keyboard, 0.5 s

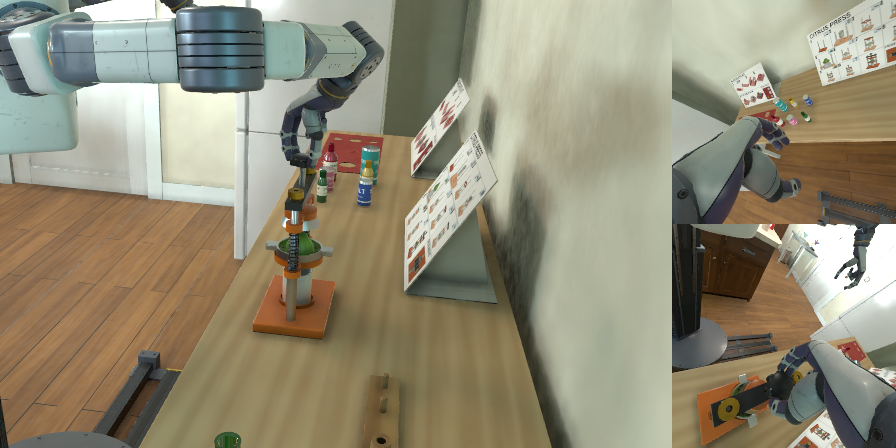R -38 328 1104, -1 100 -2, -60 1 80, 39, tips 15 19 124, 24 75 125, 7 73 125, -10 40 61, -21 40 55. L -294 254 1605, 0 100 0, -90 0 -44, 52, tips 15 -13 124, 24 -80 125, 7 -80 125, -10 -40 66, -21 -39 60. Base. Camera 636, 2 38 93, 100 -7 0

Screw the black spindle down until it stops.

R> a1 w1 e51 x15 ring 0 1 -4 little -1 0 -1
